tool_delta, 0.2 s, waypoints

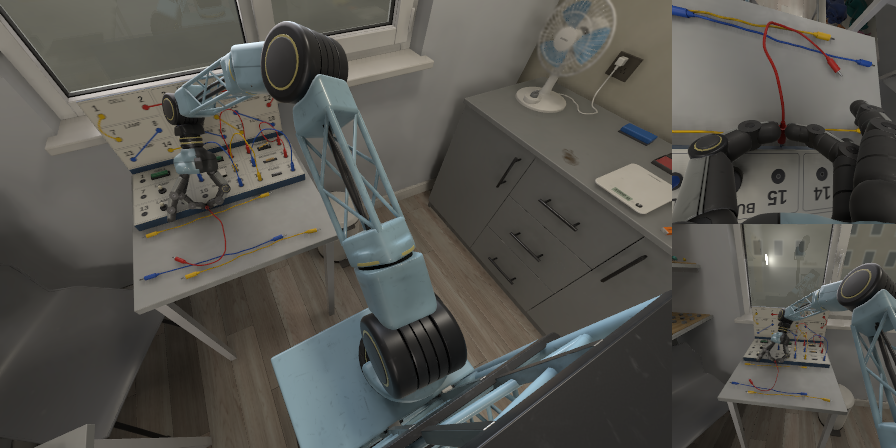R -394 648 550, 8 82 -57, -89 -20 -41, 4, tips 0 -16 158, 30 95 176, 0 11 160, -30 95 176. Base. Camera 692, 0 80 60, 100 0 0

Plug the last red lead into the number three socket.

R500502486504478502496t500507496i500500500m500489493r500500500 B500500500
